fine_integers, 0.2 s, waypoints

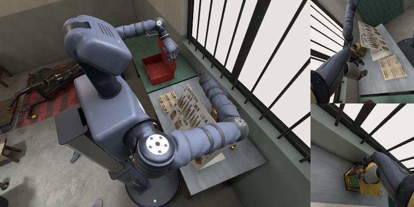R 604 -23 953, -1 -5 -100, 94 -35 1, 13, tips 14 32 124, 24 60 125, 7 62 125, -10 41 57, -21 41 52. L 470 296 1128, 0 -7 -100, -1 100 -7, 7, tips 16 -31 125, 16 -62 126, 7 -44 74, -10 -40 66, -21 -39 60. Base. Camera 52 -373 1733, 21 57 -79, 85 -51 -14
60439,-2346,95254,25477,17719,-613,1340,1429,3230,12403,2385,5950,12487,671,6189,12532,-997,4146,5721,-2135,4064,5194,47046,29645,112764,-84,31367,-1055,679,1555,-3104,12463,1586,-6191,12577,667,-4374,7443,-971,-4001,6600,-2147,-3925,5950,0,0,0

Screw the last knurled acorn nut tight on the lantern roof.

60439,-2346,95454,28227,12537,-504,0,1544,3996,12193,2337,5696,12437,623,5806,12395,-1051,4220,5588,-2083,4027,5217,47075,29623,112801,43,31362,-1095,638,1569,-3008,12470,1653,-6274,12582,664,-4378,7367,-976,-4098,6533,-2090,-3939,5892,-2,-3,3
